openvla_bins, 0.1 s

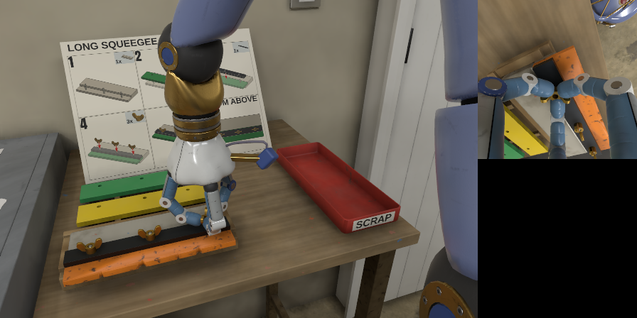R -48 97 522, 3 88 47, -60 39 -70, 8, tips 0 -13 130, 9 4 130, -11 7 131. Base. Camera 381, -2 -89 -46

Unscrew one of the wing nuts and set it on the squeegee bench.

128 128 128 128 128 128 0 128 128 128 128 128 128 128 128 128 128 128 128
